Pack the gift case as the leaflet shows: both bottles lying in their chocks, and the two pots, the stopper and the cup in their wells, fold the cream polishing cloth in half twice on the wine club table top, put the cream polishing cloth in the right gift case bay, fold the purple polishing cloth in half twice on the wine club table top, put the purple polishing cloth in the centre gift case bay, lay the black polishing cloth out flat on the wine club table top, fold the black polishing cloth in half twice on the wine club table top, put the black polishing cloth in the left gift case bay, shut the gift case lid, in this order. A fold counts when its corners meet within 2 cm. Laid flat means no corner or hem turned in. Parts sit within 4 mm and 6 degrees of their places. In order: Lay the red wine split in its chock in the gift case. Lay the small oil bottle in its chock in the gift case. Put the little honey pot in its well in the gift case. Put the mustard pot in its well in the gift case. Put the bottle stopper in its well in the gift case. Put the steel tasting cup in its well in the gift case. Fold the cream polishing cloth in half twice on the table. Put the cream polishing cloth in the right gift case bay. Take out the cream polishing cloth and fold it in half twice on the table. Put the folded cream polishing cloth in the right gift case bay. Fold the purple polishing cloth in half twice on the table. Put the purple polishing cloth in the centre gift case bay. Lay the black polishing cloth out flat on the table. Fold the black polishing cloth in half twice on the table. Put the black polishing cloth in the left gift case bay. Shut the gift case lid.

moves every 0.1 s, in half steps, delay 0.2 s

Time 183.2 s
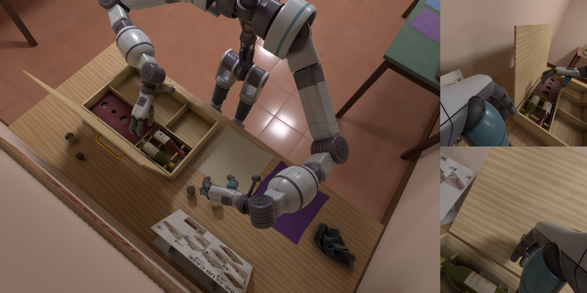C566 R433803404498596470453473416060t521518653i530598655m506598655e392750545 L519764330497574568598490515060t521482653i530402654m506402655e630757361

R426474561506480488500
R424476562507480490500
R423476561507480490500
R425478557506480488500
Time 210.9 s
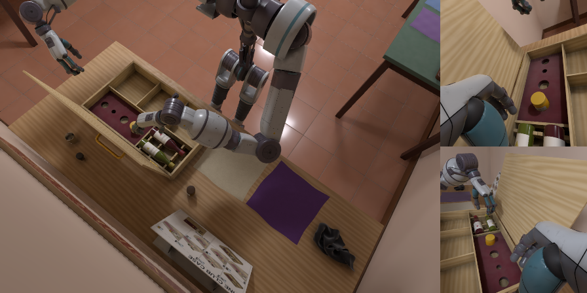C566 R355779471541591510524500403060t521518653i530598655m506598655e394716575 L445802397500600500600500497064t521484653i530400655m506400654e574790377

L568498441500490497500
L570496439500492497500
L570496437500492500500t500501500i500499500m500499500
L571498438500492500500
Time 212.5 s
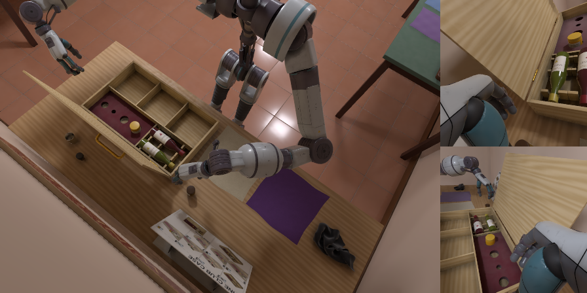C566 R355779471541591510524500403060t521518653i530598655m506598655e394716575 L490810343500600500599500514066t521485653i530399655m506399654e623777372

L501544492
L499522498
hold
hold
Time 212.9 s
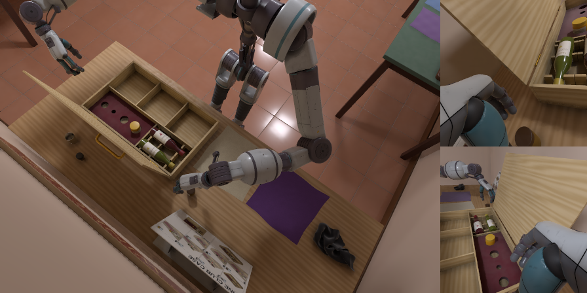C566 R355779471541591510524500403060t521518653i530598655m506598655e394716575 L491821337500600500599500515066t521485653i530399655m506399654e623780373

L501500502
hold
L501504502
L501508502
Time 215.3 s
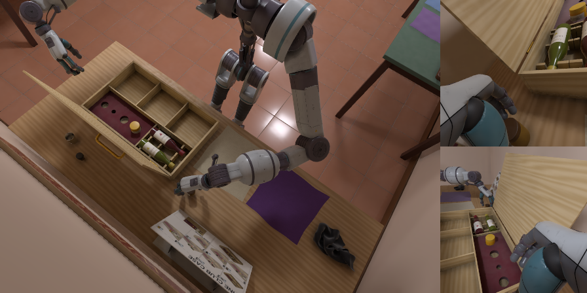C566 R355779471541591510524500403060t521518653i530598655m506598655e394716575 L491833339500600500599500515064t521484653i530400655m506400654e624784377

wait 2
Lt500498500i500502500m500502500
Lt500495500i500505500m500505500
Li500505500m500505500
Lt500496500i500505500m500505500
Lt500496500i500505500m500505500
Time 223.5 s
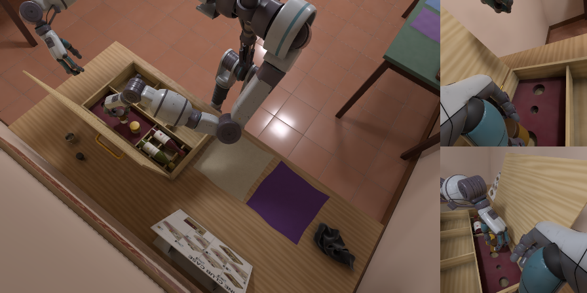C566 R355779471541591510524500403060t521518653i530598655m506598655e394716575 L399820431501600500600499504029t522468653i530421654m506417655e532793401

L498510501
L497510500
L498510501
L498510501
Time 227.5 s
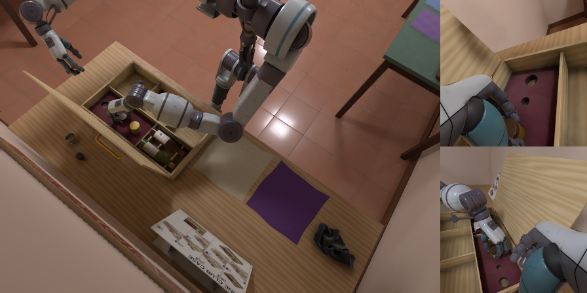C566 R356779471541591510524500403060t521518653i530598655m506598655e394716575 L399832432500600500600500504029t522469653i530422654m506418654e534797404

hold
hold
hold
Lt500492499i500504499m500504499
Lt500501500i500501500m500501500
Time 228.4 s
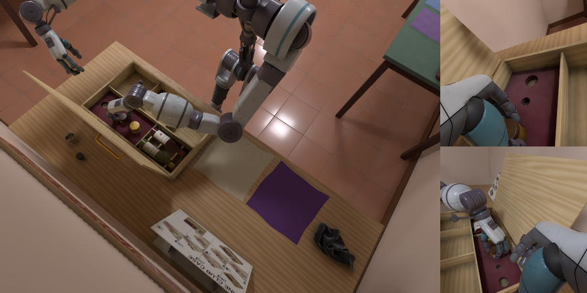C566 R355779471541591510524500403060t521518653i530598655m506598655e394716575 L399831432501600500600499504032t522471653i531420654m505416654e534797404

Lt500504500i500494500m500495500
Lt500509500i500489500m500492500
Lt499511500i499488500m500492500
Lt499506500
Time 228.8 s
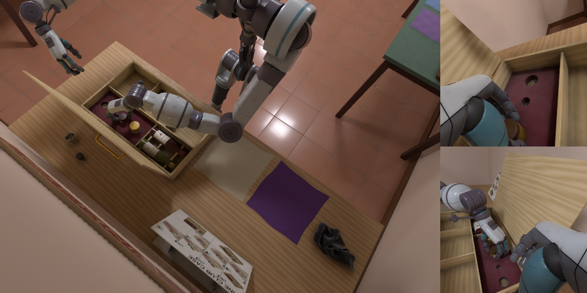C566 R355779471541591510524500403060t521518653i530598655m506598655e394716575 L399831432501600500600499504037t522472653i531417654m505413655e534797404

Lt499500500
hold
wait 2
L503480500
L503458500
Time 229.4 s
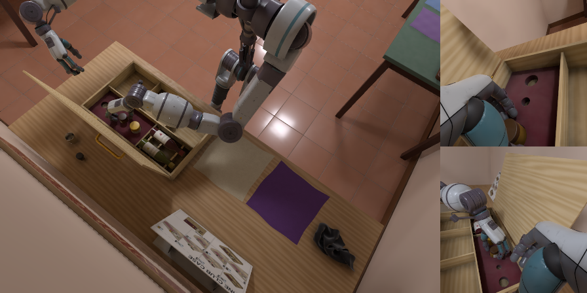C566 R355779471541591510524500403060t521518653i530598655m506598655e394716575 L399831432501600500600499504052t521478653i530406654m505406655e534797404

L506438498
L512432496500502500500t500501500i500499500m500498500
L527432490
L540436483t500502500i500498500
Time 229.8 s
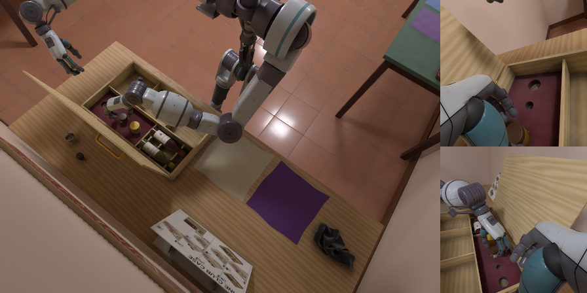C566 R355779471541591510524500403060t521518653i530598655m506598655e394716575 L400824432500600500600500504051t521478653i530406654m505406655e533796402

L549440479t500502500i500498500m500498500
L552440477
L554444476t500503500i500498500m500498500
L557448473t500502500e532486462
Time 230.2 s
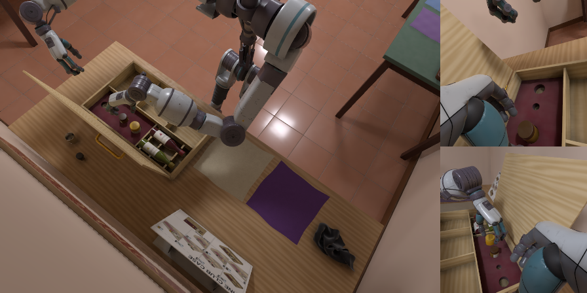C566 R355779471541591510524500403060t521518653i530598655m506598655e394716575 L407811429500600500600500503055t521479653i530404654m505404655e537794397

L563456471502500499500i500498500
L568464468503500498500
L573476464505502496500
L573480464506502498500
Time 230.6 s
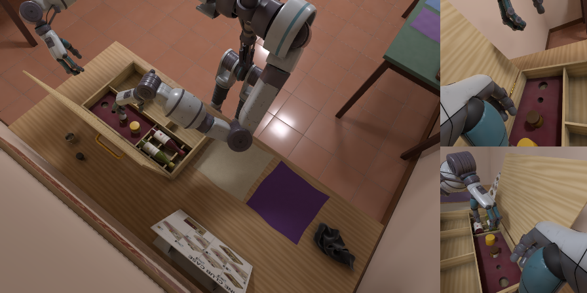C566 R355779471541591510524500403060t521518653i530598655m506598655e394715575 L419800424499600500600501503059t521482653i530403654m505402655e544792390

L572480463
L569478462504502499500
L569476459504502499500
L572480463506502498500
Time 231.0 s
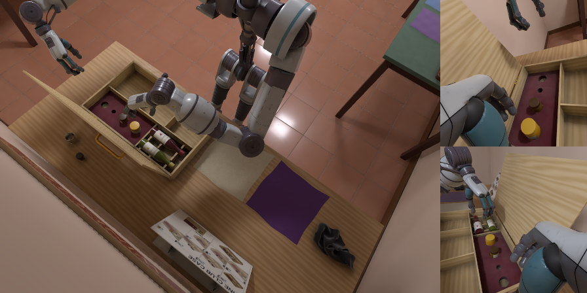C566 R355779471541591510524500403060t521518653i530598655m506598655e394716575 L434795417499600503600500502059t521482653i530402654m505402655e557793384

L573480464
L573480464506502498500
L572478463
L572480463506502498500
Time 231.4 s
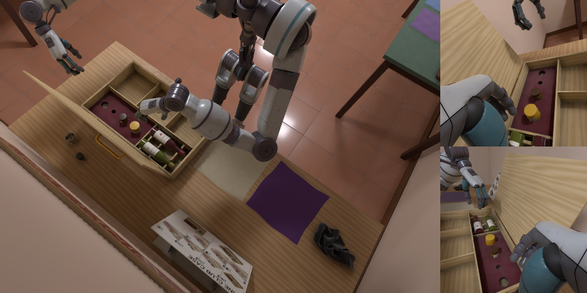C566 R355779471541591510524500403060t521518653i530598655m506598655e394716575 L448790409499600506600501501059t521482653i530402654m505402655e570791379

L573482462
L576484462506500498500
L575482460506502498500
L572480460
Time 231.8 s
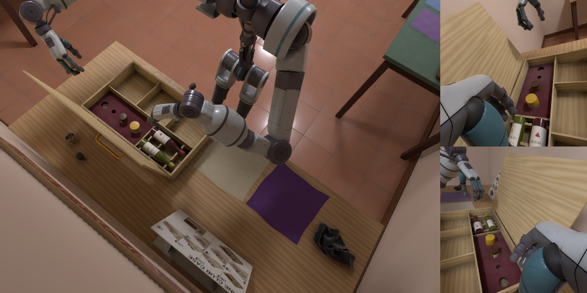C566 R355779471541591510524500403060t521518653i530598655m506598655e394716575 L463786402499600509600501499059t521482653i530402654m505402655e585789375

L569480459504502499500
L568480461504502499500
L569480462506500498500
L570480464506500498500
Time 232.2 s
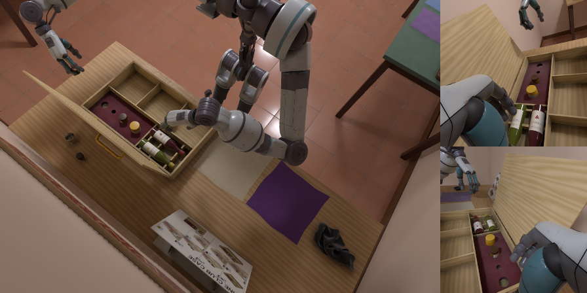C566 R355779471541591510524500403060t521518653i530598655m506598655e394716575 L478782394500599512600501498059t521482653i530402654m505402655e601785372

L571480465504502499500
L569480465504502499500
L554486473
L536490481504500499500
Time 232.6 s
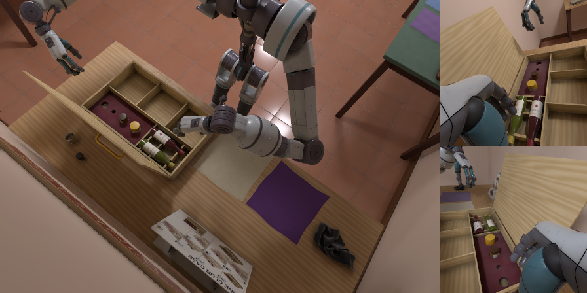C566 R355779471541591510524500403060t521518653i530598655m506598655e394716575 L493777386500599515600501498059t521482653i530402654m505402655e617779371

L517496490
hold
hold
hold
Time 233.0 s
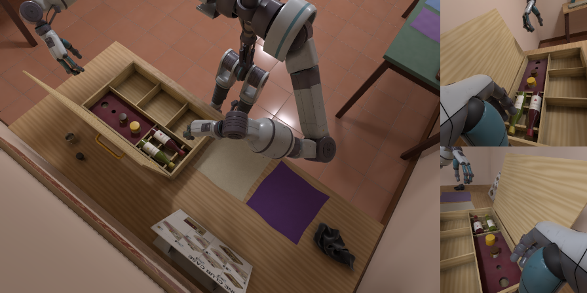C566 R356779471541591510524500403060t521518653i530598655m506598655e394716575 L501775382499598518600501497059t521482653i530402654m505402655e627776372

E498500
E484498
E458494
E424490
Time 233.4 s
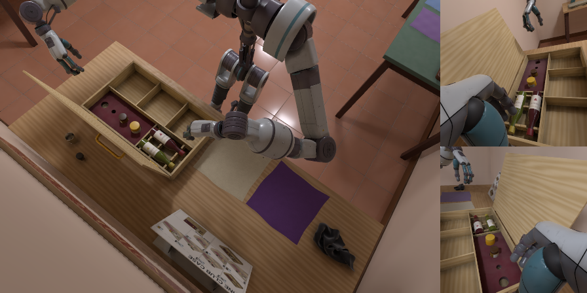C566 R355779471541591510524500403060t521518653i530598655m506598655e394716575 L501775382500598518600501497059t521482653i530402654m505402655e626775371

E391486
E366482
E351480
E350480
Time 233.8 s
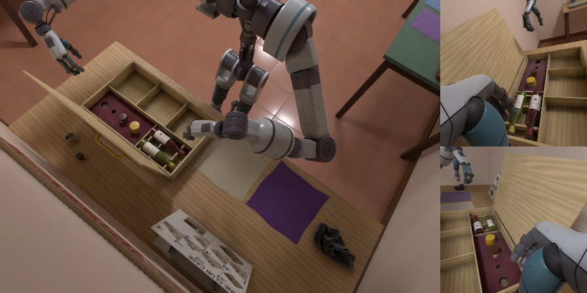C566 R355779471541591510524500403060t521518653i530598655m506598655e394716575 L501775382500598518600501497059t521482653i530402654m505402655e626776371

E361482
E384485
E417489
E452494
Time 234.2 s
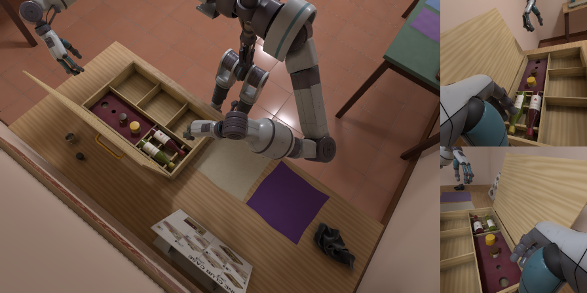C566 R355779471541591510524500403060t521518653i530598655m506598655e394716575 L501775382500598518600501497059t521482653i530402654m505402655e626776371

hold
hold
hold
hold
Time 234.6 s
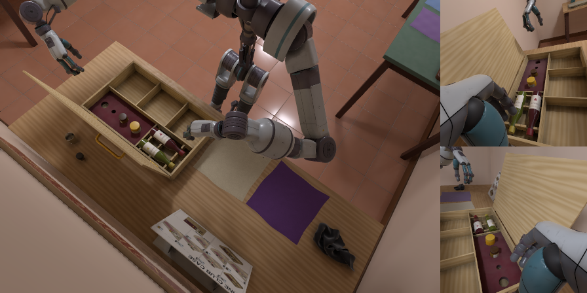C566 R355779471541591510524500403060t521518653i530598655m506598655e394716575 L501775382500598518600501497059t521482653i530402654m505402655e626776371

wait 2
E505500
E524500
E556500
E591500
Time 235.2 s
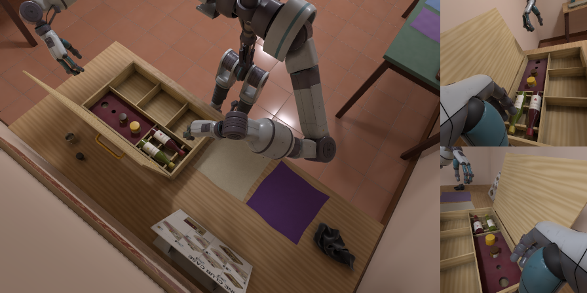C566 R355779471541591510524500403060t521518653i530598655m506598655e394716575 L501775382500598518600501497059t521482653i530402654m505402655e626776371

E621500
E638500
E640500
E626500
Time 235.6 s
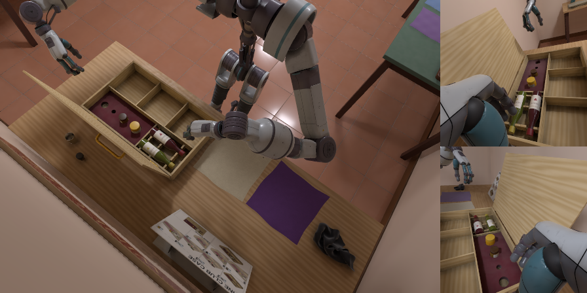C566 R355779471541591510524500403060t521518653i530598655m506598655e394716575 L501775382500598518600501497059t521482653i530402654m505402655e626776371

E598500
E561500
hold
hold
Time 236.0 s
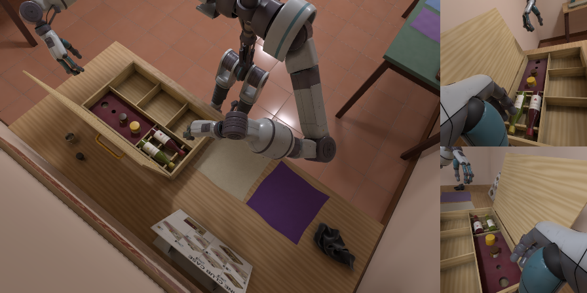C566 R355779471541591510524500403060t521518653i530598655m506598655e394716575 L501775382500598518600501497059t521482653i530402654m505402655e626776371

hold
hold
hold
hold
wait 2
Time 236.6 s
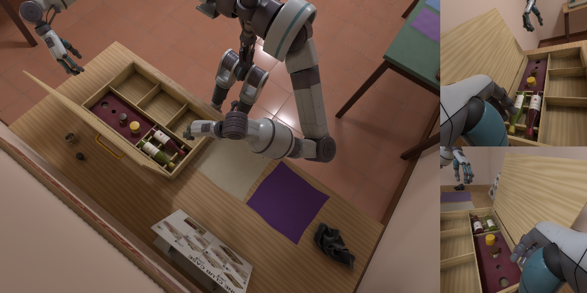C566 R355779471541591510524500403060t521518653i530598655m506598655e394716575 L501775382500598518600501497059t521482653i530402654m505402655e626776371

R501500499
B500499500
hold
R501500499 B499498501
B499497501
R504500498
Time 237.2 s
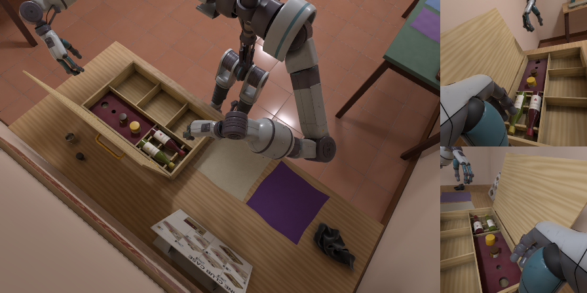C566 R355779471541591510524500403060t521518653i530598655m506598655e393716575 L501775382500598518600501497059t521482653i530402654m505402655e626776372

R504500498 B499497501
B499497501
R504500496 L500500500 B498496501
R506500497500502500500 B498496501
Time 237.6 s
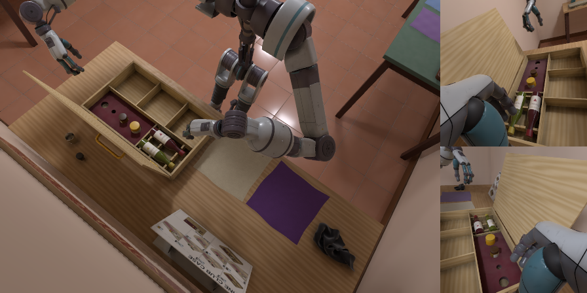C566 R355779471541591510524500403060t521518653i530598655m506598655e393716575 L501775383500598518600501498059t521482653i530402654m505402655e626775373

R506500497 B498495502
R506498497 B499495502
R505500494 B499494502
R507500493 B498494502
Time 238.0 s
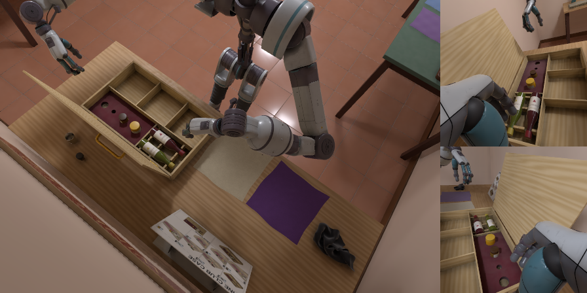C566 R356779471541591510523500403060t521518653i530598655m506598655e392715577 L500775385500598518600501498059t521482653i530402654m505402655e625776375

R505502494 B498494502
R507500496 B498494502
R510498495500502500500 B498493502
R508500494 B497493502
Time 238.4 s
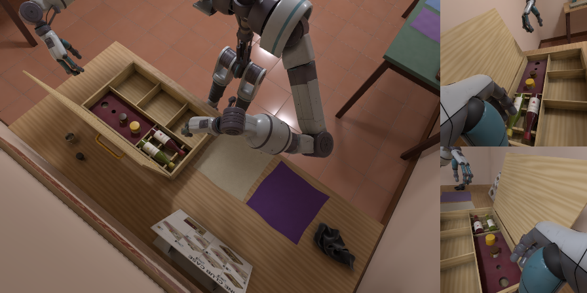C566 R355779471541591511524501403060t521518653i530598655m506598655e390715578 L499775387500598518600501498059t521482653i530402654m505402655e625776377

R508500494 B497492502
R508500494 B497492502
R510500493 B498491503
R508502491500502500500 B498491503
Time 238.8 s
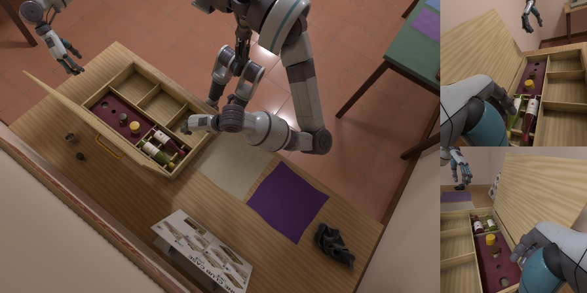C566 R356779471541591511524501403060t521518653i530598655m506598655e387715580 L498775389500598518600501499059t521482653i530402654m505402655e623776380

R510500490 B497491503
R510500493500502500500 B497491503
R513500493 B497490503
R513500493 B496490503
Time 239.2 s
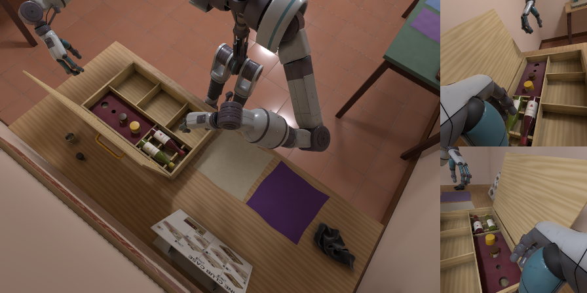C566 R355779471541590511524501403060t521518653i530598655m506598655e384715582 L496775391499598518600501500059t521482653i530402654m505402655e622776384

R510500490 B496490503
R511500491500502500500 B496489503
R513500490 B497489503
R513500490500502500500 B497488504
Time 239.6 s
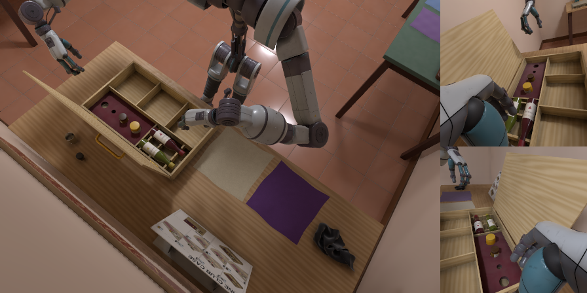C566 R355779471541591511524501403060t521518653i530598655m506598655e381715584 L495775395499598518600501501059t521482653i530402654m505402655e621776388

R513500490 B496488504
R514500489499502499500 B496488504
R513500490 B496488504
R514498489500502500500 B496487504
